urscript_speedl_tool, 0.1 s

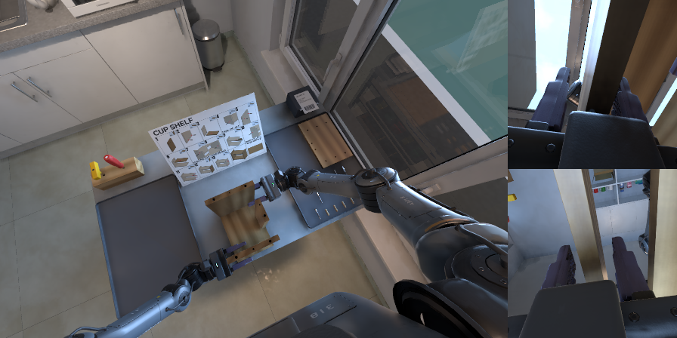R -23 839 172, -91 0 -41, 41 0 -91, 42. L -28 840 -25, 91 -1 41, -41 0 91, 47. Base. Camera 965, 0 94 33, 100 0 0

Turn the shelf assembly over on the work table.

speedl(in_tool([-0.001, -0.007, 0.086, 0.00, 0.00, 0.00]), a=5) # right
rq_move(141) # right
speedl(in_tool([0.000, 0.000, 0.000, 0.00, 0.00, 0.00]), a=5) # left
rq_move(127) # left
set_base([0.000, 0.000, 0.00])
